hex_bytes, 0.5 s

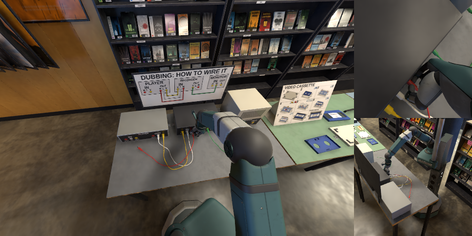R 107 723 420, -59 80 -8, 78 60 17, 1, tips 18 34 106, 19 56 108, 7 45 63. Base. Head 57 51. Camera 750, 0 78 62, 100 0 0

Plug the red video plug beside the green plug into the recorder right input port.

7D97FD80B7FA83D7D7FFC800800800800800800800800800800800800800800
